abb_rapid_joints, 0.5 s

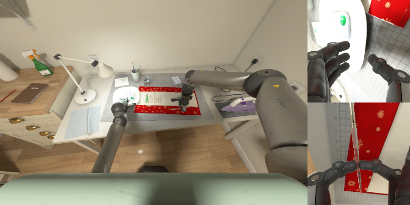R joints 86 28 -114 75 -64 2 127, 596 -216 815, 2 -1 -100, 98 20 2, 1, tips 0 -12 129, 23 92 138, 0 7 130, -23 91 138. L joints 2 2 -12 103 26 -62 -6, 619 229 822, 66 11 -74, -73 -11 -67, 32, tips 0 25 145, 23 -24 146, 0 -24 146, -23 -24 147. Torso joints 767. Base. Head 0 52. Camera 130 -1 1486, 61 0 -79, 0 -100 0
T_ROB_R: MoveAbsJ [86.4,28.1,-114.3,75.1,-63.6,2.2,126.8], vmax, fine, tool0;
T_ROB_R: g_MoveTo 0.7;
T_ROB_R: Set_thumb [0.0,-11.6,129.1];
T_ROB_R: Set_index [23.0,91.7,138.2];
T_ROB_R: Set_middle [0.0,6.9,130.4];
T_ROB_R: Set_ring [-23.0,91.3,138.5];
T_ROB_L: MoveAbsJ [2.3,2.5,-11.7,102.9,25.7,-62.2,-5.8], vmax, fine, tool0;
T_ROB_L: g_MoveTo 31.9;
T_ROB_L: Set_thumb [0.0,25.4,144.6];
T_ROB_L: Set_index [23.0,-24.3,146.1];
T_ROB_L: Set_middle [0.0,-24.2,146.2];
T_ROB_L: Set_ring [-23.0,-24.4,146.9];
Set_torso [766.5];
Set_base [0.0,0.0,0.0];
Set_head [0.0,52.0];

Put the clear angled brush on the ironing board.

T_ROB_R: MoveAbsJ [98.7,38.7,-112.1,96.5,-68.9,-2.3,130.3], vmax, fine, tool0;
T_ROB_R: g_MoveTo 0.5;
T_ROB_R: Set_thumb [0.0,-9.3,127.7];
T_ROB_R: Set_index [23.0,92.3,137.7];
T_ROB_R: Set_middle [0.0,1.6,127.6];
T_ROB_R: Set_ring [-23.0,91.1,139.0];
T_ROB_L: MoveAbsJ [2.2,2.4,-11.6,102.8,25.6,-62.0,-5.8], vmax, fine, tool0;
T_ROB_L: g_MoveTo 31.4;
T_ROB_L: Set_thumb [0.0,25.5,144.6];
T_ROB_L: Set_index [23.0,-24.4,146.0];
T_ROB_L: Set_middle [0.0,-24.3,146.1];
T_ROB_L: Set_ring [-23.0,-24.3,147.0];
Set_torso [767.6];
Set_head [-0.1,52.0];
